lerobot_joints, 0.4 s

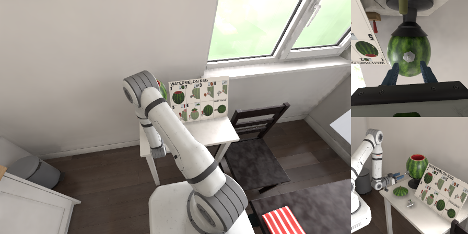R joints -29 61 130 30 -100 0, 572 163 167, 100 0 -1, 0 99 -11, 49. Torso joints 609. Base. Head -10 50. Camera 0 137 837, 63 -11 -77, -17 -98 0
{"j1.pos": -29.4, "j2.pos": 61.2, "j3.pos": 130.4, "j4.pos": 29.7, "j5.pos": -99.7, "j6.pos": -0.3, "grip.pos": 44, "t1.pos": 609.5, "forward.pos": 0.0, "left.pos": 0.0, "turn_left.pos": 0.0, "pan.pos": -10.0, "tilt.pos": 49.9}

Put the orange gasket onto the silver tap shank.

{"j1.pos": -31.3, "j2.pos": 61.4, "j3.pos": 132.9, "j4.pos": 32.4, "j5.pos": -101.8, "j6.pos": -10.7, "grip.pos": 44, "t1.pos": 609.5, "forward.pos": 0.0, "left.pos": 0.0, "turn_left.pos": 0.0, "pan.pos": -10.0, "tilt.pos": 49.9}
